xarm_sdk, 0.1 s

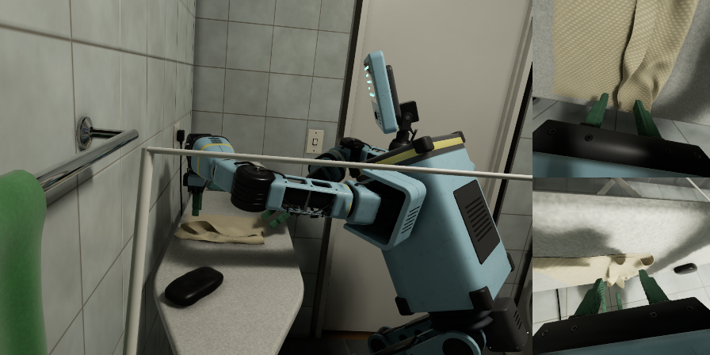R 409 279 933, 35 71 -61, -90 45 0, 60. L 576 441 953, 1 0 -100, -68 73 -1, 44. Camera -317 1166 1374, 63 -74 -25, -74 -66 9
right.set_servo_cartesian([409.0, 279.1, 932.8, -179.8, 52.3, -116.2])
right.set_gripper_position(467)
left.set_servo_cartesian([575.9, 440.9, 953.0, -179.5, 0.3, -137.3])
left.set_gripper_position(343)

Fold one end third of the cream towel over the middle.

right.set_servo_cartesian([417.4, 298.7, 924.6, -179.7, 53.3, -116.3])
left.set_servo_cartesian([570.2, 440.0, 933.0, -179.5, 0.3, -137.3])
